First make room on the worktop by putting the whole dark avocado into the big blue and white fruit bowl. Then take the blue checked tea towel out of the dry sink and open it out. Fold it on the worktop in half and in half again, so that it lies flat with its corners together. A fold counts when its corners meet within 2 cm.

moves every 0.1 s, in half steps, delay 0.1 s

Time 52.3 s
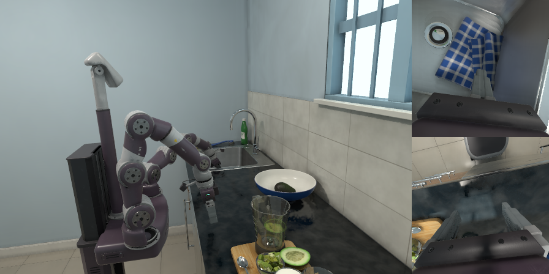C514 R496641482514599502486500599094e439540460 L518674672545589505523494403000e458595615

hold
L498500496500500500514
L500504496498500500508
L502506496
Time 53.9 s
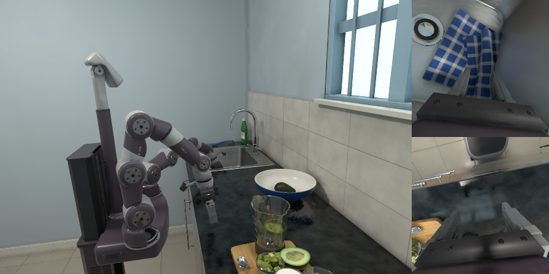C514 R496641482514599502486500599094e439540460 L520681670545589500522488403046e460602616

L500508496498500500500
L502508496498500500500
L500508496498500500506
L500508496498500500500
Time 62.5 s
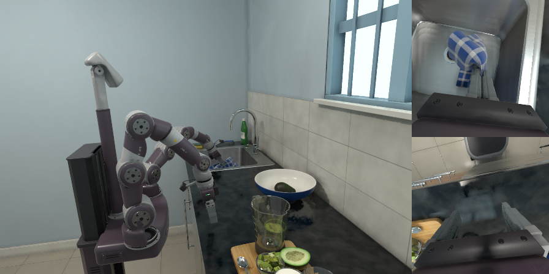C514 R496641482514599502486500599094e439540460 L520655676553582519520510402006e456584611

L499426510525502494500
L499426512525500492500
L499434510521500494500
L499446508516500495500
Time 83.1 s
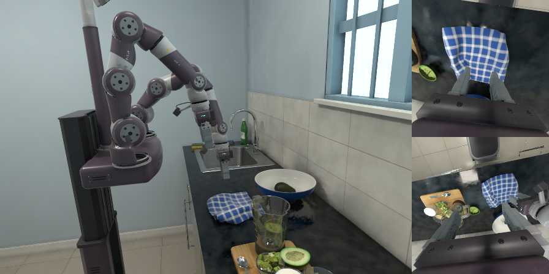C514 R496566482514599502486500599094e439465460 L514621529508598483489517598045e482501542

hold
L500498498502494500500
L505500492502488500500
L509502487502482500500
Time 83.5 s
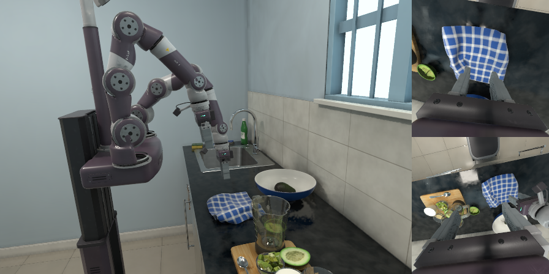C514 R496566482514599502486500599094e439465460 L515621529508598485486516598045e482501542

L514502481502478502500
L520500476502472502500
L522500474502466500500
L524502472502464500500
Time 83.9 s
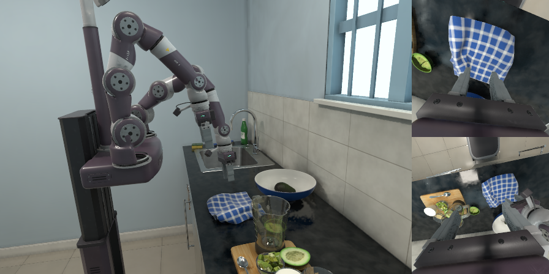C514 R496566482514599502486500599094e439465460 L519622524509599488468515594045e484502538

L524504472502462500500
L522504474502462500500
L520506476502464500500
L520508478502464502500
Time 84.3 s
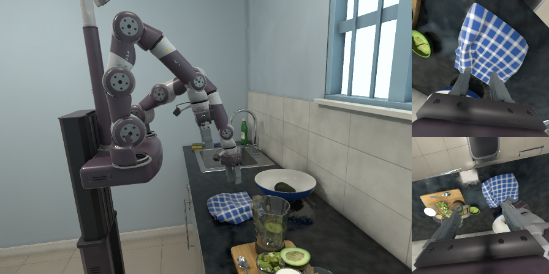C514 R496566482514599502486500599094e439465460 L524623518511599493443512581045e485505532

L524506476502462500500
L522508478502464500500
L520508482502464500500
L520508482502464500500
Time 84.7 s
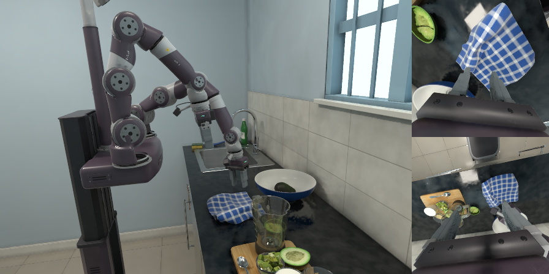C514 R496566482514599502486500599094e439465460 L530625513511599498422510562045e486509527

L522508482500464500500
L521510484500464500500
L521512484500464500500
L523514484500462500500
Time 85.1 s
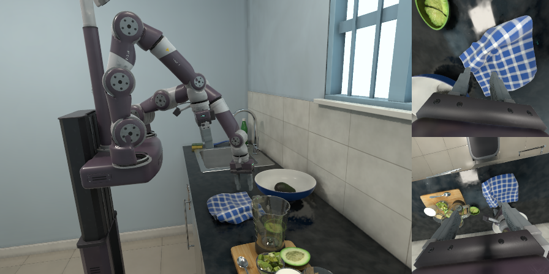C514 R496566482514599502486500599094e439465460 L535628509510599502408509538045e488515524

L523516484500464500503
L521516484500464500500
L521518486500464500495
L521520488500464500500
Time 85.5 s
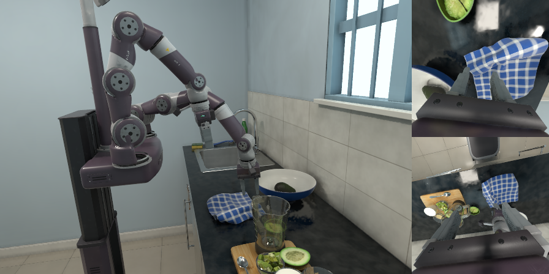C514 R496566482514599502486500599094e439465460 L540632505508600505401507510048e490524521

L519522488498464500500
L521524488498464498500
L521524488500466498500
L517522489500470500500
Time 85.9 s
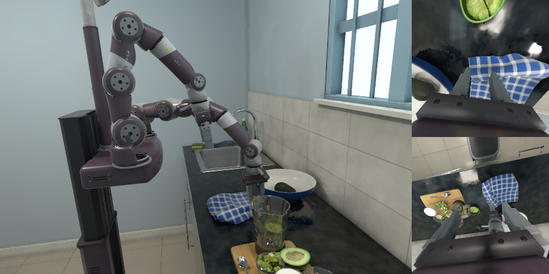C514 R496566482514599502486500599094e439465460 L545637502506600507402507482043e491535519

L513520491500474500500
L508514495500482498500
L506508499500488498500
hold
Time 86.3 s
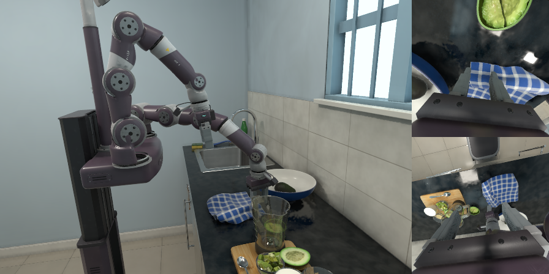C514 R496566482514599502486500599094e439465460 L548641500504600508406507465043e492547519

L500500500498498500500
hold
L498498502
hold
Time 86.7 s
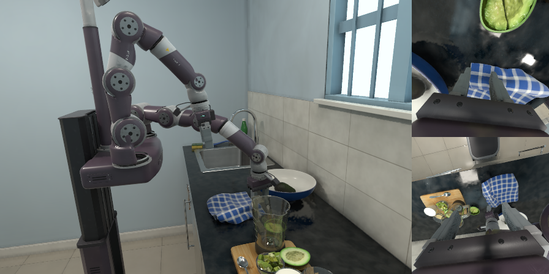C514 R496566482514599502486500599094e439465460 L549642500504600508407506463043e492549519

L498498502500500500503
L498504502498500500500
L498510502492498497497
L498518500488498497500
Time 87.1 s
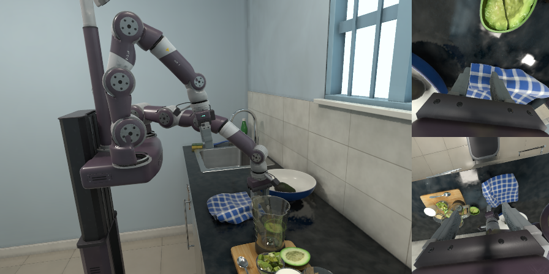C514 R496566482514599502486500599094e439465460 L549643500504600506407506463045e492549519

L498522500486498497500
L500522500484498497500
L500520502484498497500
L498518502486498497500
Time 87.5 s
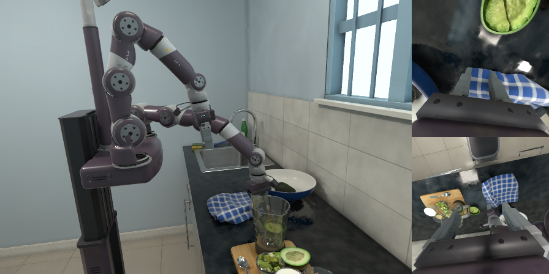C514 R496566482514599502486500599094e439465460 L549648500506600496408504461040e493549522

L498512502490498497503
L500504502
L500498500498500500497
L498498500
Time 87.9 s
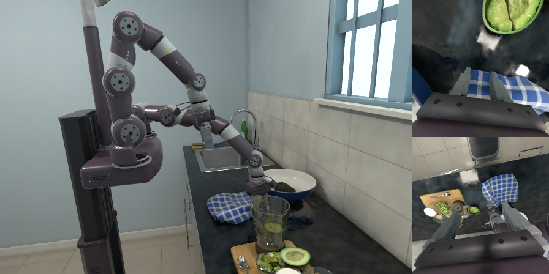C514 R496566482514599502486500599094e439465460 L549650500508599490409503460043e493550524

hold
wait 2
L498500502
L496502502
L496506502
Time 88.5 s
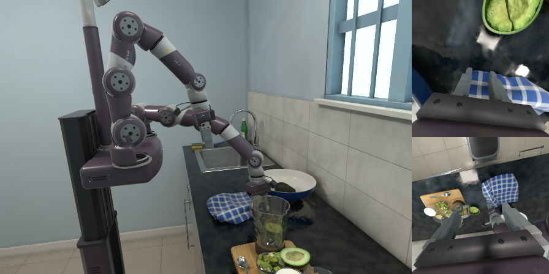C514 R496566482514599502486500599094e439465460 L549650500507599490408503460038e493551524

L498508500
L498508502
L498506502
L500504502
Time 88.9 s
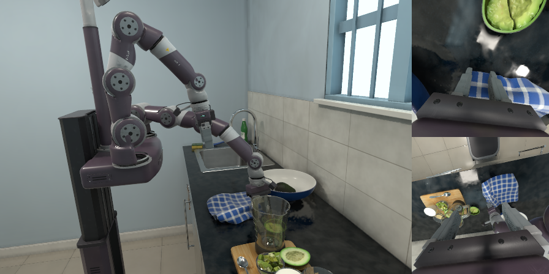C514 R496566482514599502486500599094e439465460 L549652500507599490408503460038e493553524

L500506502
L498506502
L498506502
L498506502
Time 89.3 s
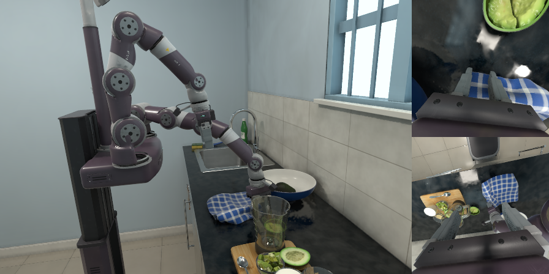C514 R496566482514599502486500599094e439465460 L549654501507599490408503460038e493555524

L498508502
L498498502
hold
hold
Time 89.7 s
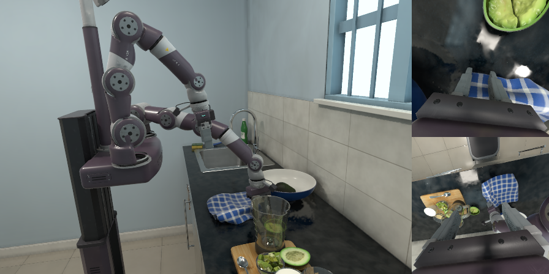C514 R496566482514599502486500599094e439465460 L549654501507599490408503460038e493556524

hold
hold
hold
hold
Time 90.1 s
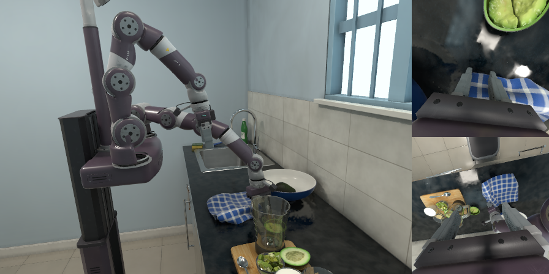C514 R496566482514599502486500599094e439465460 L550654501507599490408503460038e493555524

L498500502
L498502502
hold
L496502502
hold
L498504502500500500494
hold
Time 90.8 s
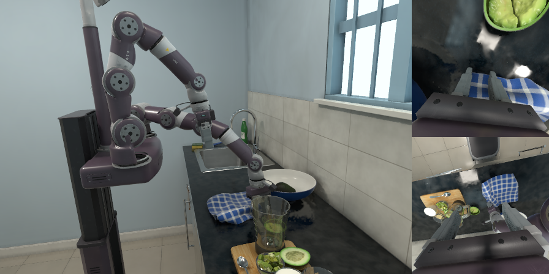C514 R496566482514599502486500599094e439465460 L549655501507599490408503460038e493555524

hold
hold
L498502502500500500495
hold
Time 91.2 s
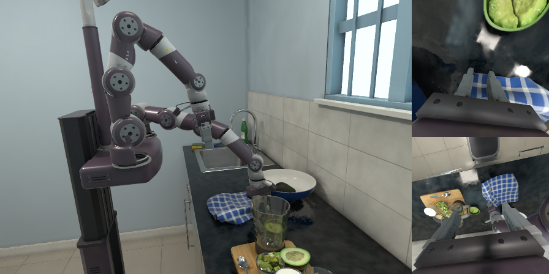C514 R496566482514599502486500599094e439465460 L549655501507599490409502460028e493556524

L498504502500500498494
hold
L496502502500500500494
hold
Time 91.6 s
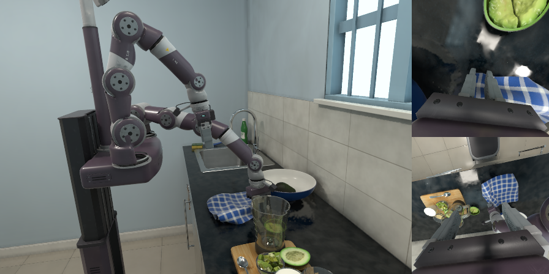C514 R496566482514599502486500599094e439465460 L549655501507599490409503460018e493556524

L498504502500500500495
hold
L498502502500500500495
hold
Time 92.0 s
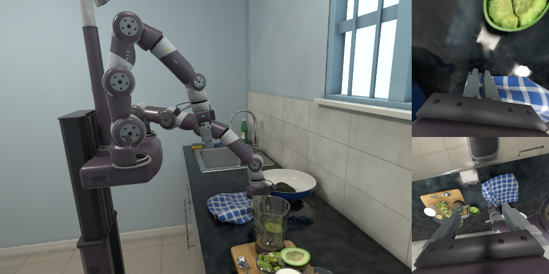C514 R496566482514599502486500599094e439465460 L549655501507599490409502460007e493556524

L498504502500500498495
hold
hold
hold
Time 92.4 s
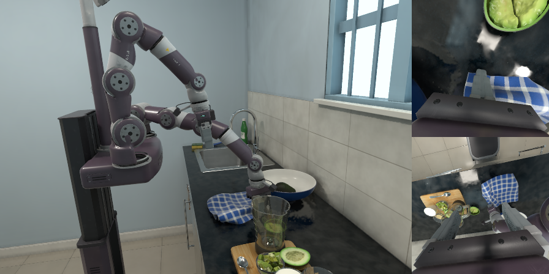C514 R496566482514599502486500599094e439465460 L550655501508599490409503459000e493556524

hold
L496502502
hold
L496504502
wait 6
L496502502
hold
L496504502
hold
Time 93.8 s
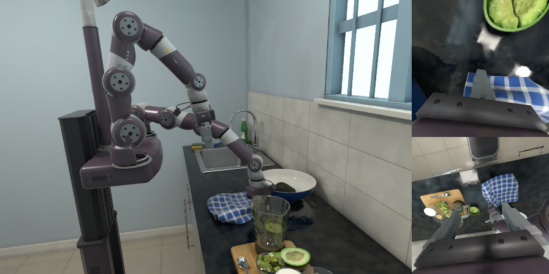C514 R496566482514599502486500599094e439465460 L550655501508599490409503460000e493555524

hold
hold
hold
hold
hold
hold
L496502502
hold
L496504502
hold
hold
hold
hold
hold
hold
hold
L496502502
hold
L496504502
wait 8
L496502502
hold
L496504502
hold
hold
hold
hold
hold
hold
L496502500
L495502494
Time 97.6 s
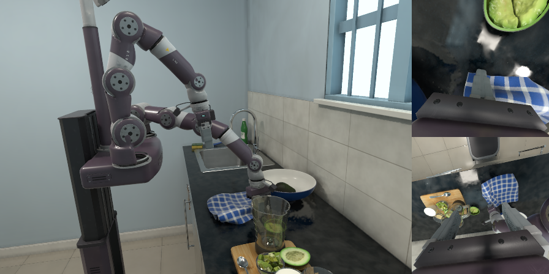C514 R496566482514599502486500599094e439465460 L550655501508599490409503460000e493555524

L495502486498500500500
L493502483496500500500
L493502483
L495500484498500500500
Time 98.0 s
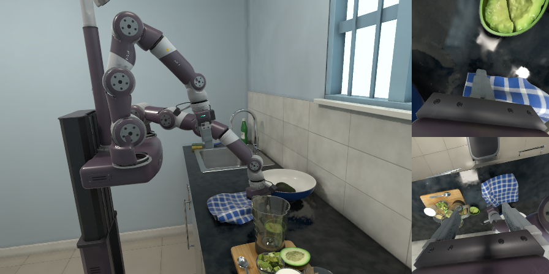C514 R496566482514599502486500599094e439465460 L549655498508599489409503459000e492556523

L495500484
L493502483496500500500
L493502483
L493502483498500498500
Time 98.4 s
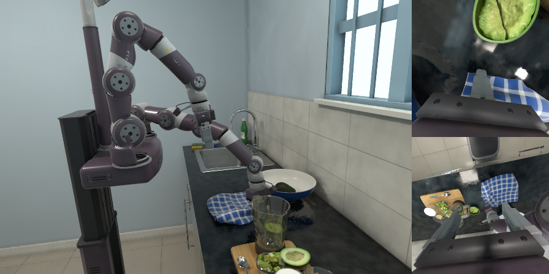C514 R496566482514599502486500599094e439465460 L549655495508599487409502460000e492556522

L495502484498500498500
L495502484
L493502483498500500500
L493502483496500500500
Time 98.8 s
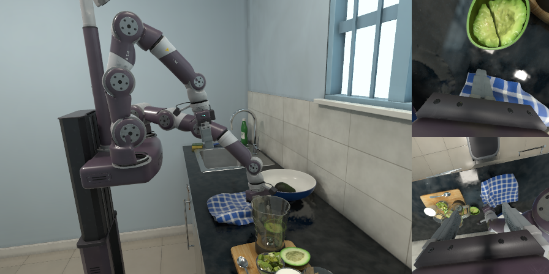C514 R496566482514599502486500599094e439465460 L548655491509599487409503459000e491557520

L495502486
L497502492
hold
L496502500
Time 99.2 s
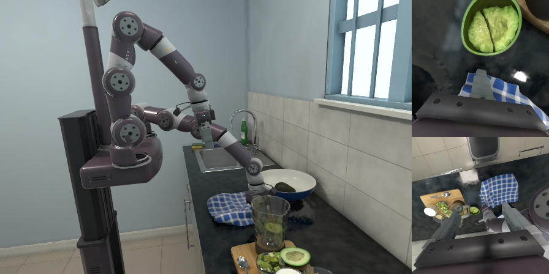C514 R496566482514599502486500599094e439465460 L548655488509598485409503459000e490558519

hold
hold
L494486501500502500500
L494470503500504500507
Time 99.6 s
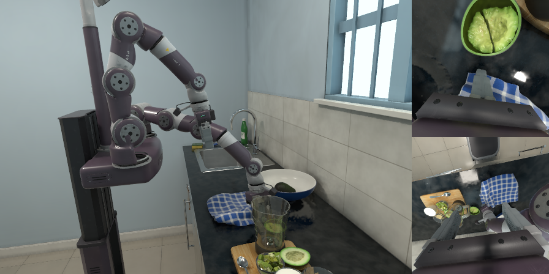C514 R496566482514599502486500599094e439465460 L548655488509598485409503459000e490557519

L491456507500506498500
L487450511500510498512
L487458515502520498500
L485468517506530499519
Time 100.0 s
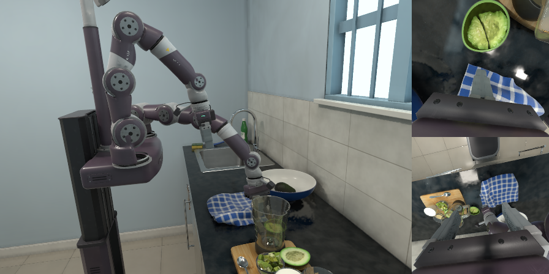C514 R496566482514599502486500599094e439465460 L546647489510598485407504464000e492545519

L485474517508534499500
L485480517506534499507
L483482517506536499500
L483482515508536499508
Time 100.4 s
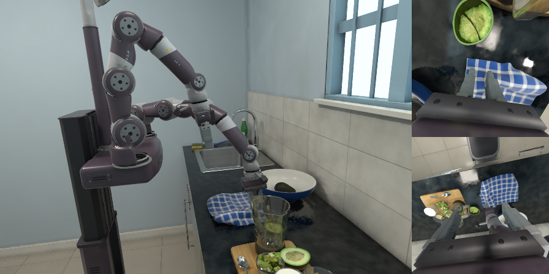C514 R496566482514599502486500599094e439465460 L543641493508599487401507488026e491537520

L485484515508534497500
L485488513506534497507
L483490513506534499500
L485490511506534499507
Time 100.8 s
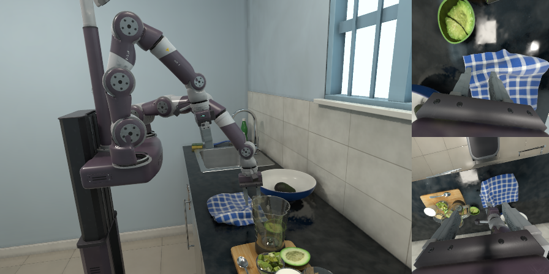C514 R496566482514599502486500599094e439465460 L540638496508599490402509516041e491531520

L485492509506536497500
L483496509506534497505
L483498507506534499500
L486498505506536500505
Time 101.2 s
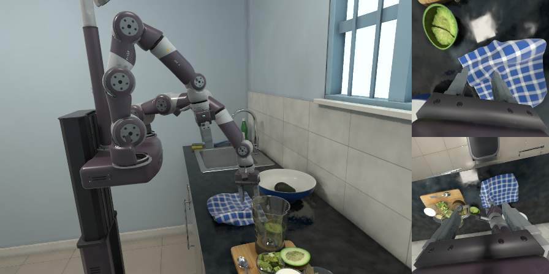C514 R496566482514599502486500599094e439465460 L537637498508599493410510542053e490528520

L486498505504534502500
L486498505504534502504
L486498505504536502500
L486500503502534502505
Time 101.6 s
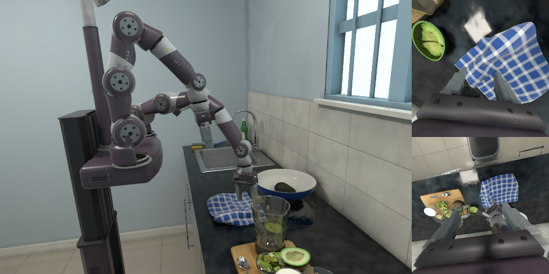C514 R496566482514599502486500599094e439465460 L534637499505600495425507565062e489527519

L486500503502534500500
L486500503504534500504
L486502503504534502500
L488502503504536502505
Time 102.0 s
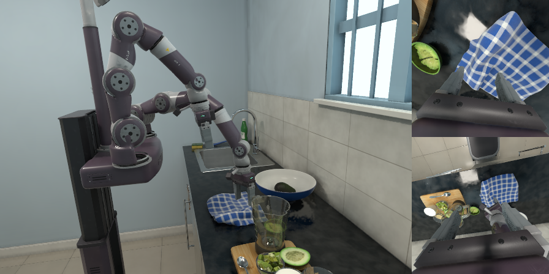C514 R496566482514599502486500599094e439465460 L532637499503600496445505583071e489526519

L488504503504536502500
L486504503502534502500
L488504503502530500500
L490502501502524500504
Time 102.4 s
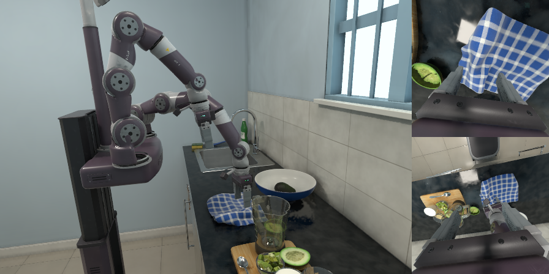C514 R496566482514599502486500599094e439465460 L529638499500600498470502595076e489527518

L492502501502518502500
L494502501502512500500
L496500500500506500500
hold
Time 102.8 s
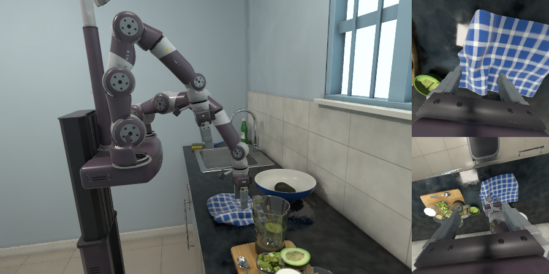C514 R496566482514599502486500599094e439465460 L528639500500600499484501599080e488527518

L498498502
hold
L500498502500500500503
L508500503500502498500
L518500505500504496493
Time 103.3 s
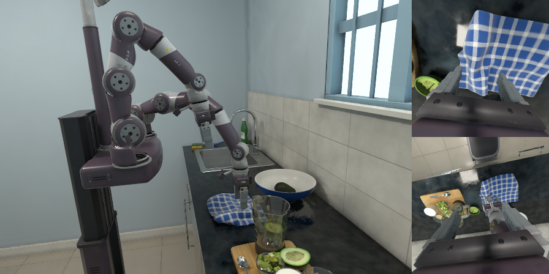C514 R496566482514599502486500599094e439465460 L528639499499600499485501599083e489527518

L528502506500506496500
L534506507500508496489
L532514507500510494500
L526520506500512494497
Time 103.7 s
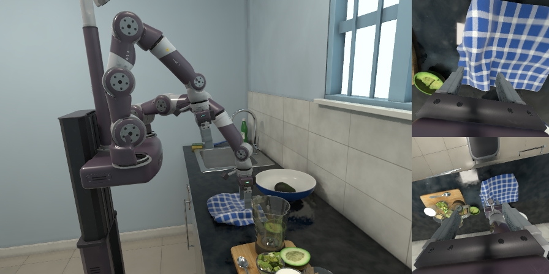C514 R496566482514599502486500599094e439465460 L534640500502600499490501599072e490531519

L516524503500508496500
L508526501
L502522500
L500518500500500498500
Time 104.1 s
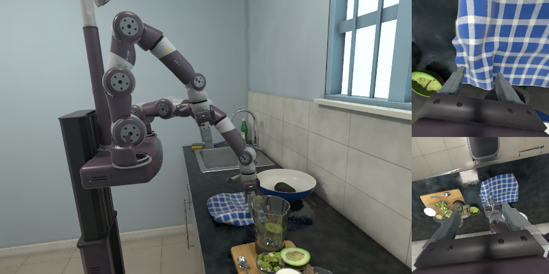C514 R496566482514599502486500599094e439465460 L538646501504600500495500600069e491538520

hold
L498502502500500498503
L498498502
L498498502500500500488
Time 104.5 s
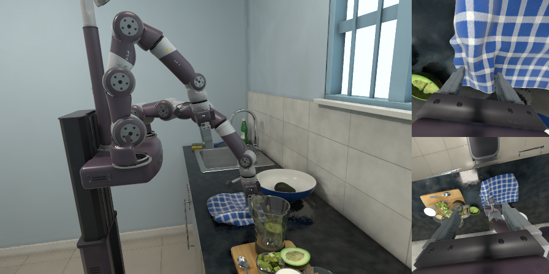C514 R496566482514599502486500599094e439465460 L538648501505600500496500600072e491540519

hold
hold
hold
L498498500500500500490
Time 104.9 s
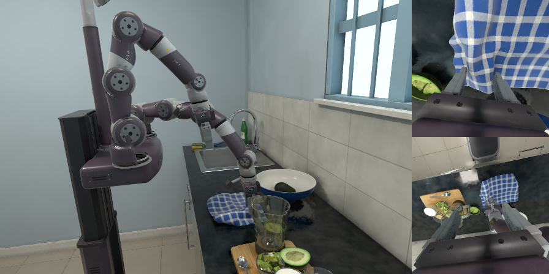C514 R496566482514599502486500599094e439465460 L538648501505600500496500600060e491541519

L498498500500500500490
hold
hold
L498498502498500500493
